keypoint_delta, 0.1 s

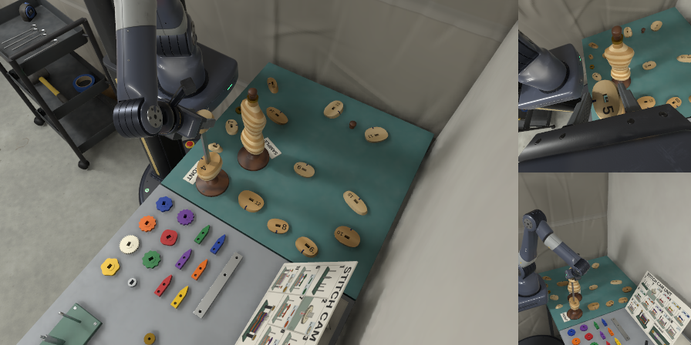R -136 679 575, 37 70 61, 85 0 -52, 50. Base. Camera 986, 1 85 53, 100 -1 0

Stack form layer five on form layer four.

R499509502505501497497501502 B500500500
